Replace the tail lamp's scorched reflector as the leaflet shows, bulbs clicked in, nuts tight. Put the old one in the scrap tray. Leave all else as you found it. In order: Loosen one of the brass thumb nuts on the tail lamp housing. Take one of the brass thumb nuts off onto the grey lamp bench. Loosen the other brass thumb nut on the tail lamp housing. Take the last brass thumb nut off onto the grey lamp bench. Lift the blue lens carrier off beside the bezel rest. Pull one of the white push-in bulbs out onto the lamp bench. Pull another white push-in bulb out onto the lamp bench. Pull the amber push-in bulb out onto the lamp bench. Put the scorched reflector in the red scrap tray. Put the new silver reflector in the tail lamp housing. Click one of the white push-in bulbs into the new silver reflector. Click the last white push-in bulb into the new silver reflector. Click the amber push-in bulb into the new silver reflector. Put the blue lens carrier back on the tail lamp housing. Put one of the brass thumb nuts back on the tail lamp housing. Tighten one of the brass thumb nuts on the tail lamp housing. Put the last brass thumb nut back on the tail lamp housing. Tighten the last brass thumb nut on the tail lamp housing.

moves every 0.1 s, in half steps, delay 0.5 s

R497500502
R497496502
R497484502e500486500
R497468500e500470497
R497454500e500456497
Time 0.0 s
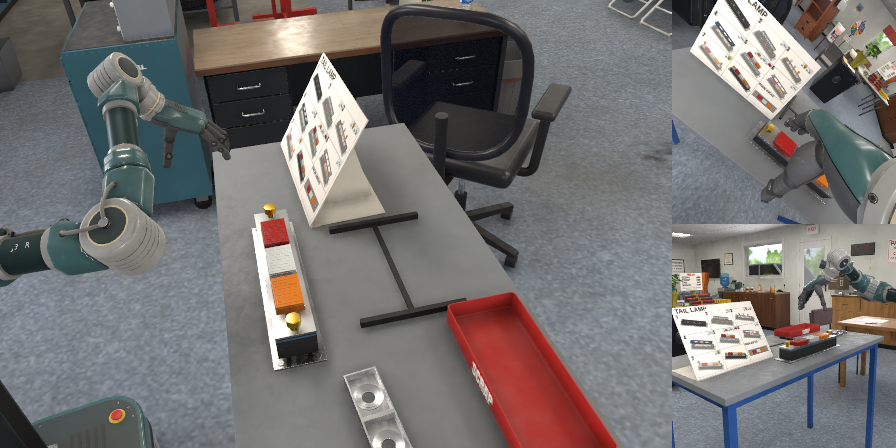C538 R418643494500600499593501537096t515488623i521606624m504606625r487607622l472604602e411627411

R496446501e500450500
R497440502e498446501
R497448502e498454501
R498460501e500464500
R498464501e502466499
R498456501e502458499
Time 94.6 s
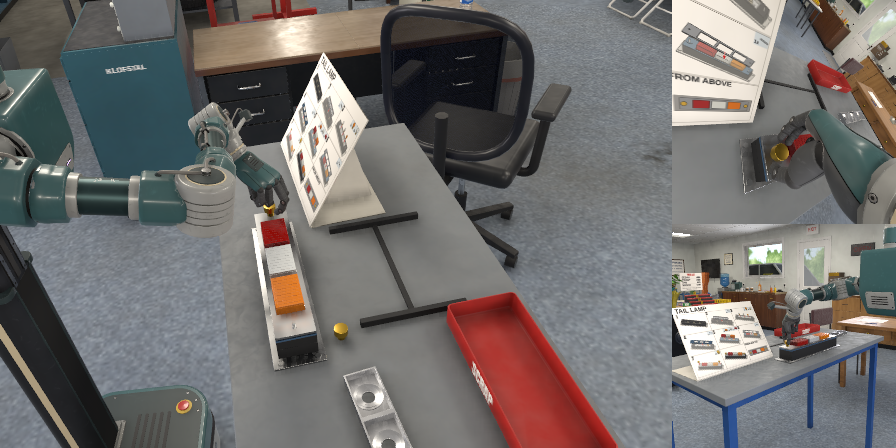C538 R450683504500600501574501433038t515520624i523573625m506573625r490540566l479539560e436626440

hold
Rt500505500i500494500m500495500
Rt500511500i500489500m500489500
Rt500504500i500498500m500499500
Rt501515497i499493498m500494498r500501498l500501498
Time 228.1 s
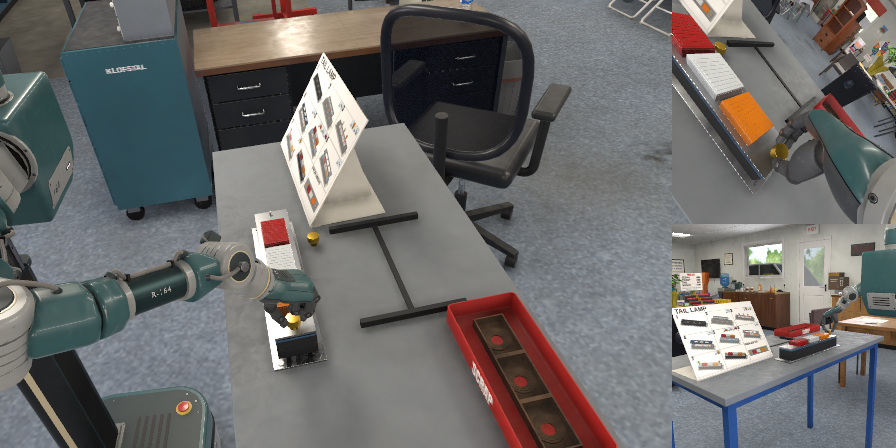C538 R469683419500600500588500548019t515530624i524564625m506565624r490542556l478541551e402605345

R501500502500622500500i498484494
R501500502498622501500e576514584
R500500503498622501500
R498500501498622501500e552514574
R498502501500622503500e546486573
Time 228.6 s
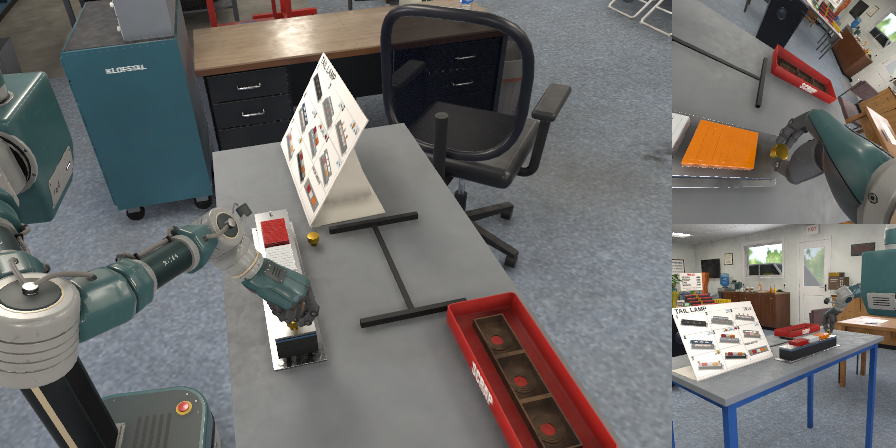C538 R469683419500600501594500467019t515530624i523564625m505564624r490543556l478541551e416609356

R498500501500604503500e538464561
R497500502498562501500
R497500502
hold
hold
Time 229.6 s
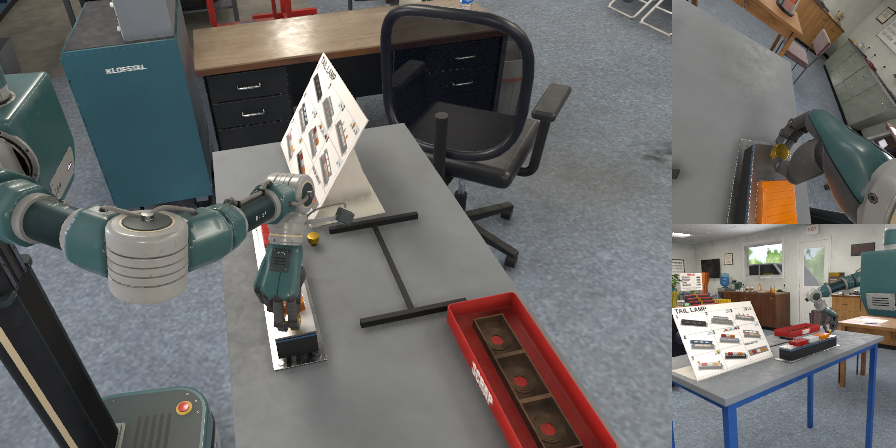C538 R470683419500600499481499402019t514530624i524564625m505564624r490543556l478541551e434609380

R496498501498380501500t500498500i500502500m500502500
R497498500500378500500t500492500i500508500m500508500r500499502l500499501
R496498501500378500500t500493500i500507500m501507500r500497504l500499503e432486413
R496500501500380500500t500495500i499505500m501504500r500498506l501497504
R496500501500380500500r500500504l501499505e408520408
R497500500500386500500m500500501r500500503
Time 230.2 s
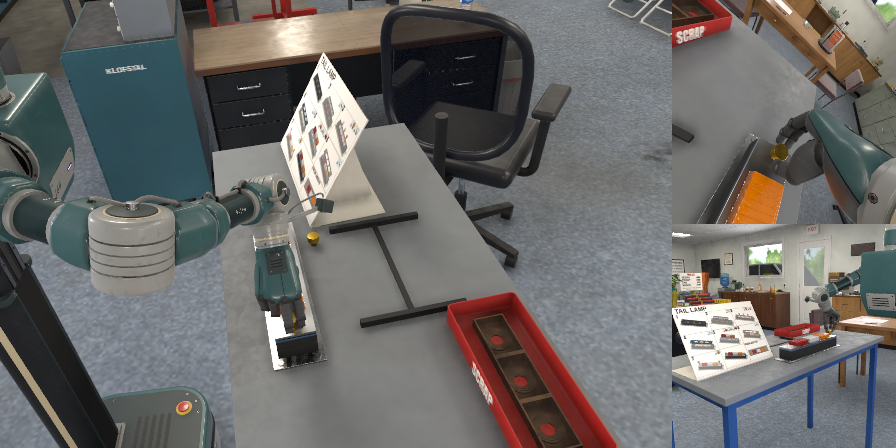C538 R469683419500600500540500408025t515527624i524566625m505567625r490543556l478541551e429601371

R498500497502394499500r500500502l500499503
R500498500502408499500r500500502l500500502
R502498499502424499500i500500501r500500502l500500502
R500498500503436500500r500500502
R500500500501440502500e494476499
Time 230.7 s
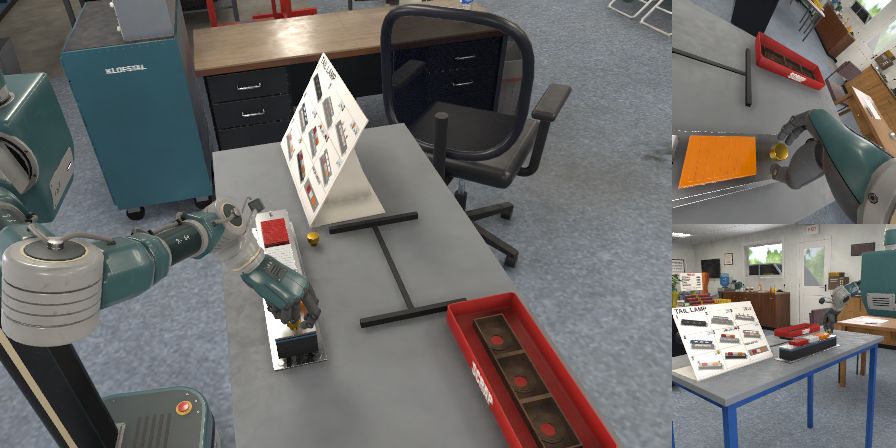C538 R469683419499600499599501489038t515520624i524573625m506573625r490541562l479539556e410602351

R500498500500442500500
R501498502500444500500e504504502
R498498501500444500500e499532496
R496500501500444500500
R496500501500440500500
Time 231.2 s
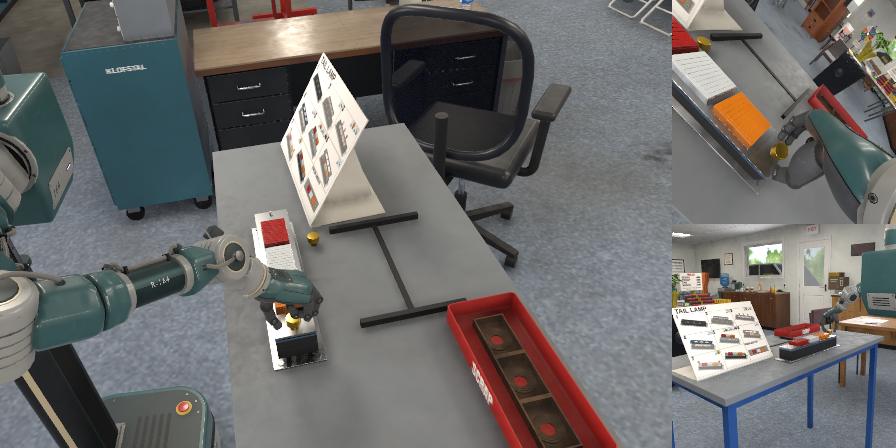C538 R469683419499600500580501560039t515520624i523573626m506574626r490541565l478539559e403600346

R498500504500428500500
R498498504500416500500
R500498503503404500500
R500498503501392502500
R500500503500382500500e579516571
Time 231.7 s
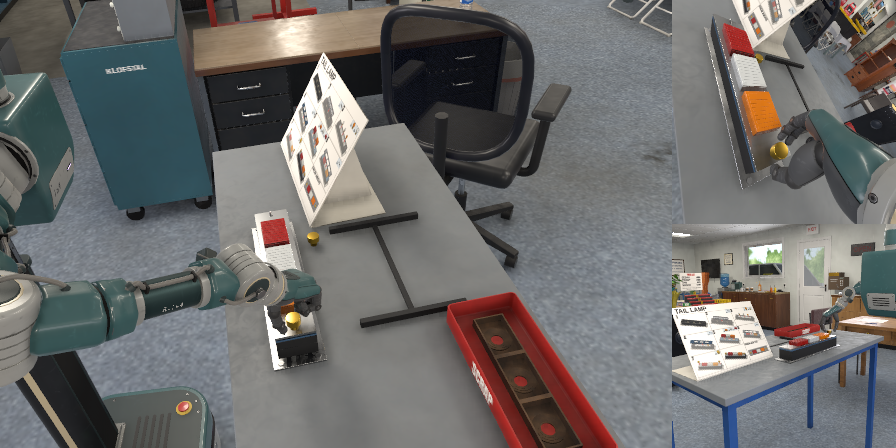C538 R469683418500600499548501588038t515520624i523573626m506574626r490541565l478539559e404604346

R498498504500378500500
R498498504500378500500
R498500504498378501500e566506588
R498500501497378500500
R498498501496378498500e550490578
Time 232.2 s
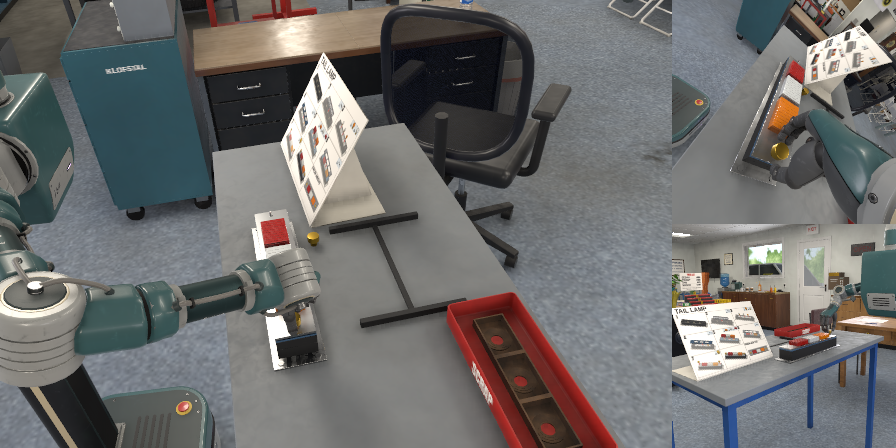C538 R470683418500600500471500596038t515520624i523573626m506574626r490541565l478539559e417610357

R498498501496378498500
R500498500496378498500e528480554
R500498500497402500500
R500498500497446500500
hold
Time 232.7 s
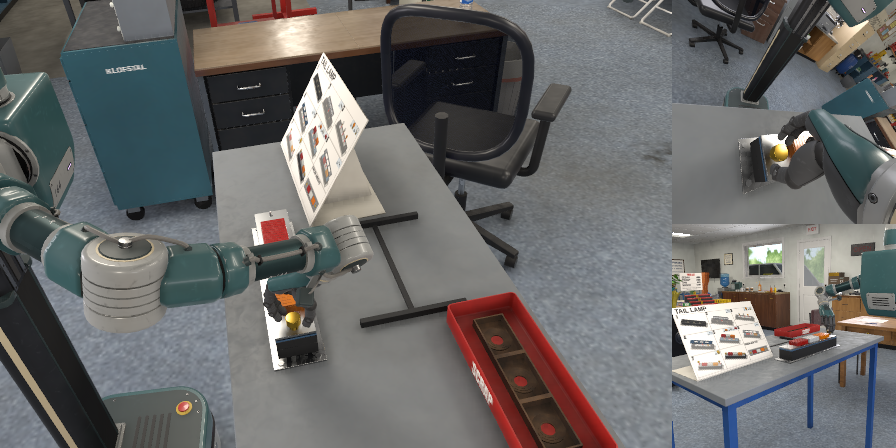C538 R470683419500600502403499522038t515520624i523573626m506574626r490541565l478539559e432610376

hold
Rt500505501i500494500m500494500
Rt500510501m500489500
Rt500510500i500493499m500494499
Rt500506500i500493500m500494500
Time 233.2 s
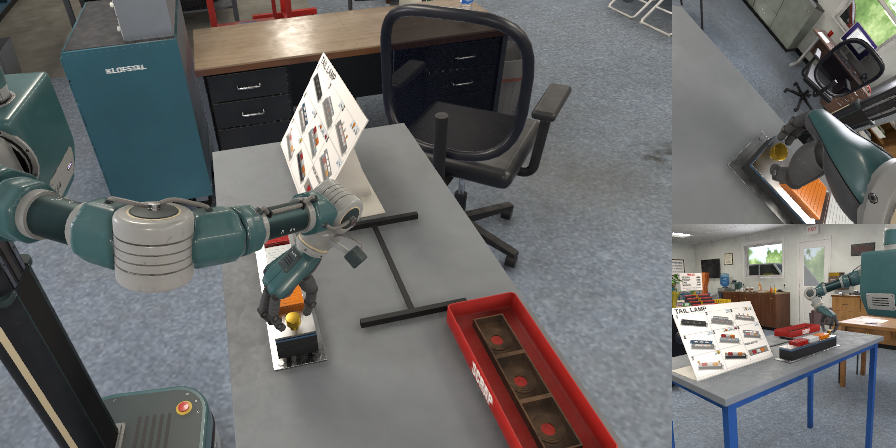C538 R470683419499600501414500449038t515520624i523573626m506574626r490541565l478539559e435607383

Rt501505498i500496499m500497498
Rt502516495i499493498m500491497r500500498l501500498
Rt503525491i498489496m500487495r500500497
Rm500488495l501501497
Ri499489497m500487495r500500497
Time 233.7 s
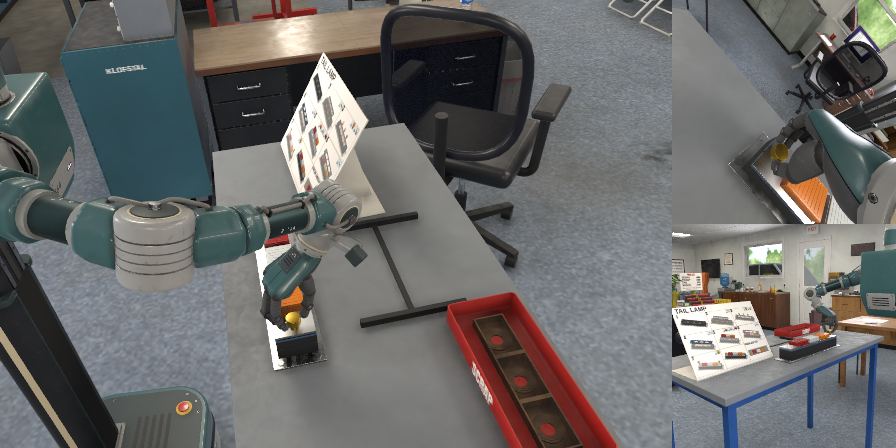C538 R470683419499600500414500449024t515528625i523567625m506566626r490541565l478539559e435607383

Rr500500497l501500498
R498498501499524498500l500500498
R498498501499570498500r500500497l500500498e494510485
R497500500500606500500
R497500500502620499500t503527490i497488496m499486494r500501497l500501498e476514451
R497500500502620499500t503530488i497486495m499484493l500501498
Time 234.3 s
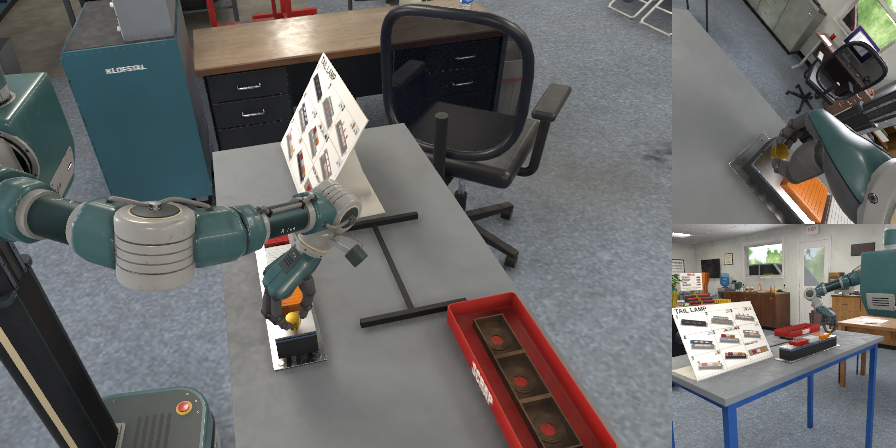C538 R470683419499600500414500449020t515529624i524564625m506564625r490541562l479540556e436607383

R497500500502622499500t504533486i497485494m499483492r500501498
R497500500502622499500r500501498l500501499e443506418
R497500500499622498500t505532487l500501499
R497500500499622498500r499501499e428488419
R497500500500622497500
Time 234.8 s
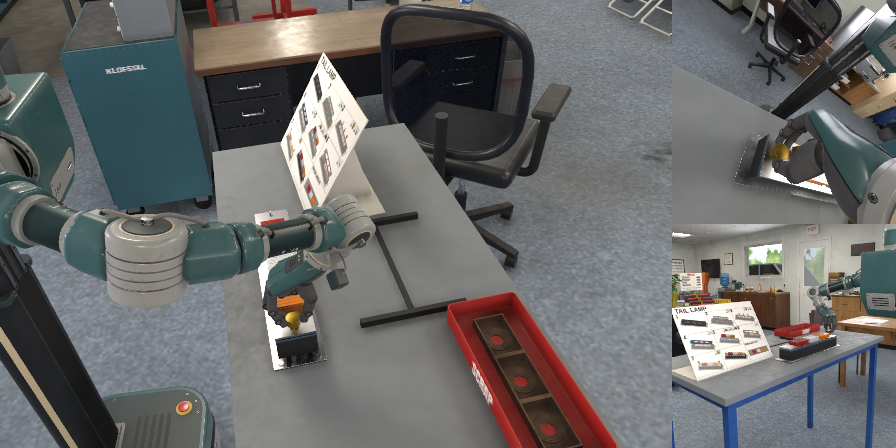C538 R470683419500600500402500518020t515530624i524564625m507565625r490541558l479540553e431610374

R497500500502616499500t505530488i498486495m498484493
R497500500502604499500t505529489i498487496r500501500
R497500500499594498500t505527490e449468465
R497500500498582497500m499485494
R497500500500570497500t503525490m500485494
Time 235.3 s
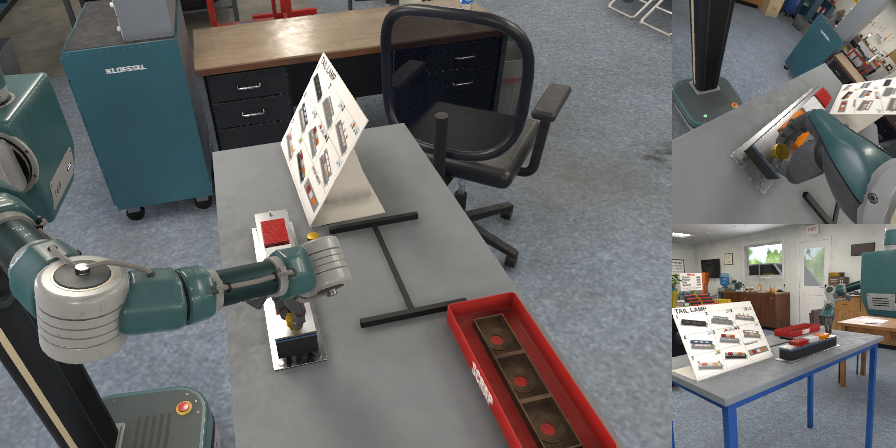C538 R469683419500600499476501597019t514530624i524564625m507565625r490542556l478542551e415609354

R496500501500564497500m500486494
R496500501499560498500t501524491i498487496e483500490
R496502501499562498500e486524490
R496500501500566500500
R498500501500568500500e500526497
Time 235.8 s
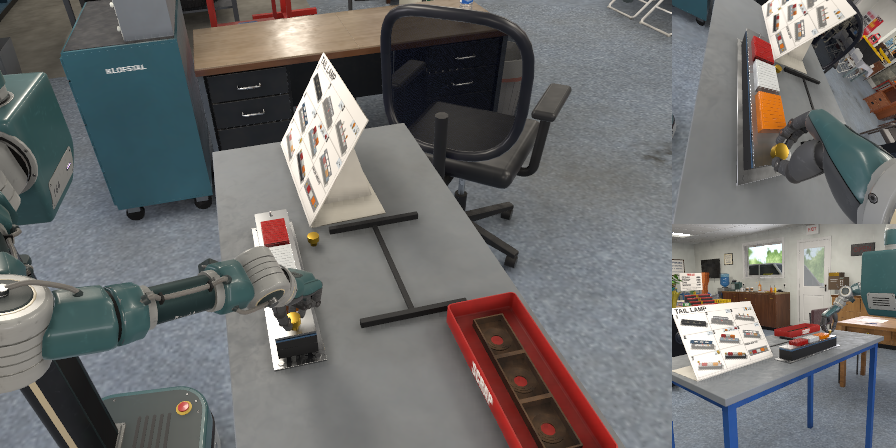C538 R469683419499600499546501589019t516530624i524565625m505564625r490543556l478542551e403603346

R498500501499572498500
R498500501499586498500
R500500503499600498500
R500500503500610500500e570514551
R500500503500618500500
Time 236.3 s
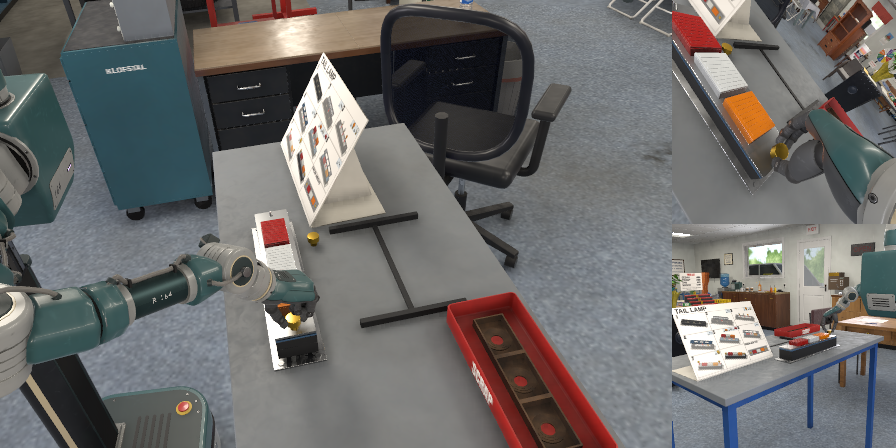C538 R469683419499600501588500547019t516530624i524565625m506564625r490543556l478542551e401607344

R500500503500622500500e586516581
R498500504498622501500
R498500504498622501500m500488495e569522584
R497500502498622501500e559512581
R497500502498622501500e552486578
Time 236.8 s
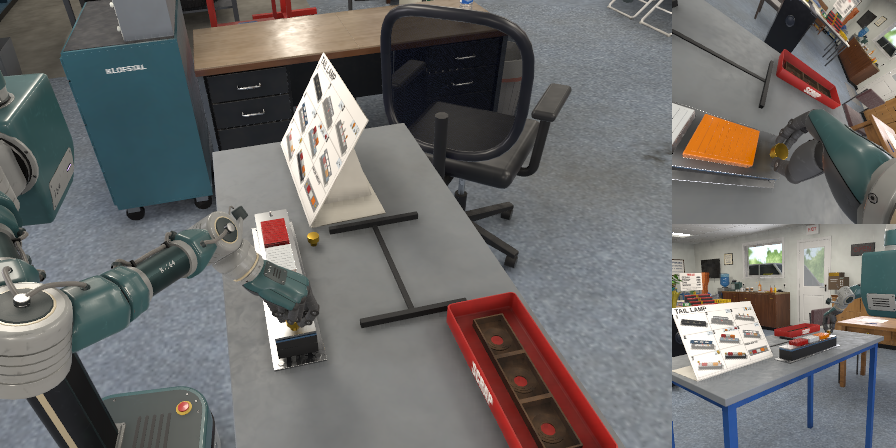C538 R469683419500600501594501465019t516530624i524564625m506564625r490543556l478542551e414611354

R498500504501616502500
R498498504501580502500e529462545
hold
R497498502500506500500
Rt501518494i498491497m499490496
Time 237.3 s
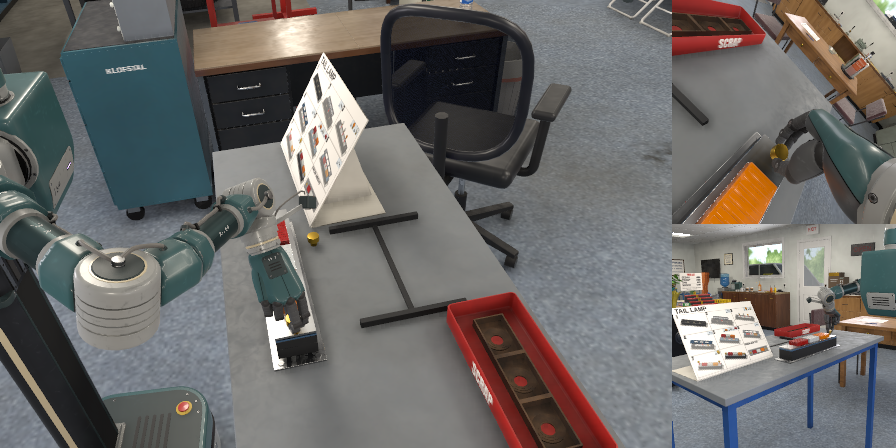C538 R469683419500600500526500404019t515529624i524564625m506564625r490543556l478542551e430614373

Rt501520494
Rt501517495
Rt501516496i499492498m500492497
Rt500506498i500497499m500497499
R497498502500496500500t500500499i500501500m500501500
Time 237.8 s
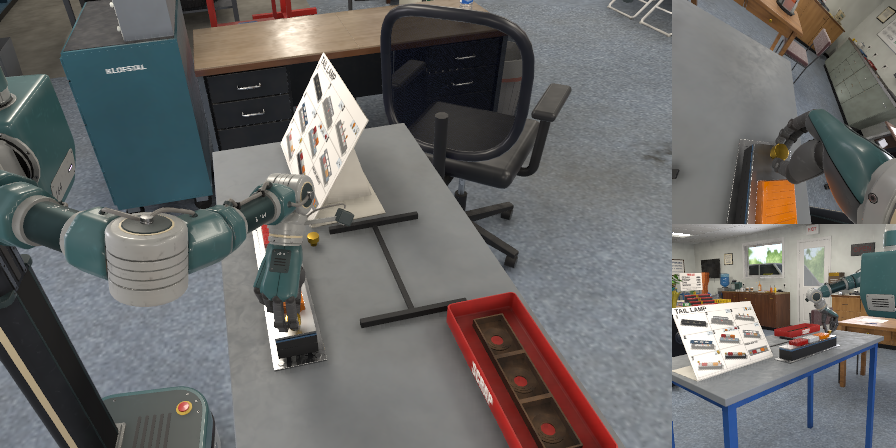C538 R470683419500600500481500402019t515530624i524564625m506564625r490543556l478542551e434609379

R497496502500458500500t500499500i500501500m500501500e497468495
R497496502500414500500t500498500i500502500m500502500
R497496502500386500500t500498500i500502500m500502500
R496500501500380500500t500495500i500505500m500505500r500499501l500500501
R497498500499380498500t500493500i499508500m501507500r500498503l501498503
R497498500499380498500i500505500m501505500r500499503l501497504e434484417
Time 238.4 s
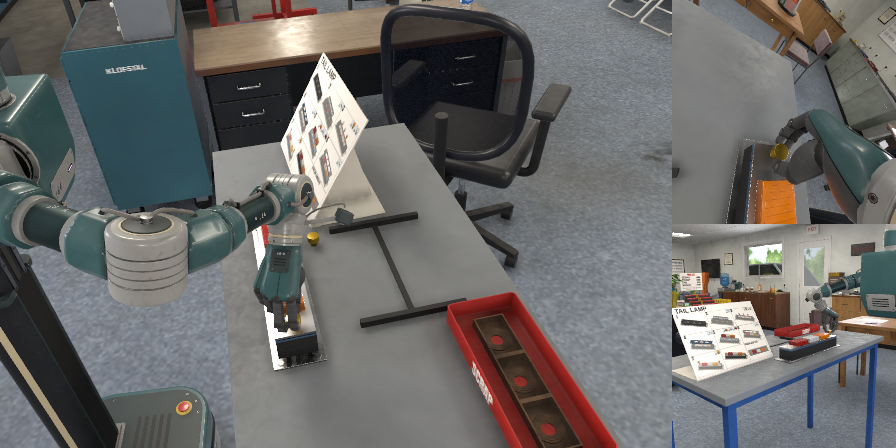C538 R469683419500600500499500400024t515527624i524566625m505566626r490543556l478542551e433607379

R497498500500380500500t500497500r500499506l500499504
R497500500500378500500l500499503
R497500500500380500500r500500503
R499500498500384500500r500500502l501500502e425494442
R499498498500404500500r500500502l501500502
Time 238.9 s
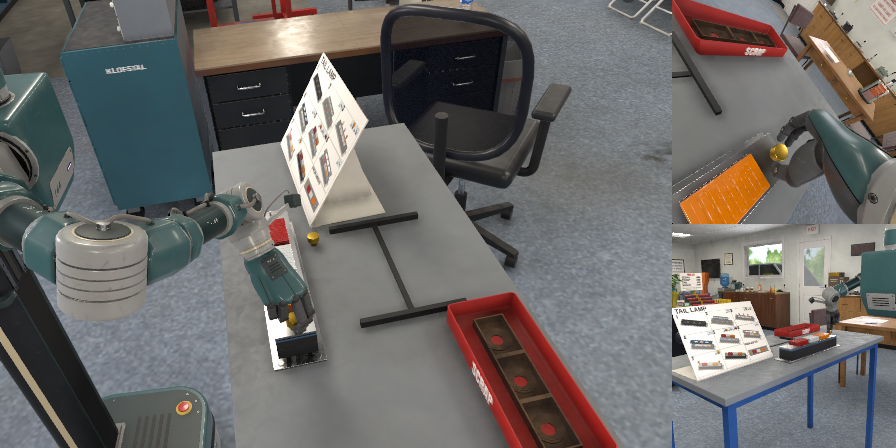C538 R469683419500600500585500448038t515521624i524573625m506573626r490542559l479539554e423601363

R502498499502424499500r500500502e471476483
R500500500503438500500r500500502l500500502
R500498500503442500500r500499501
R498498501500446500500r500499501
R500498500499448498500e504504502
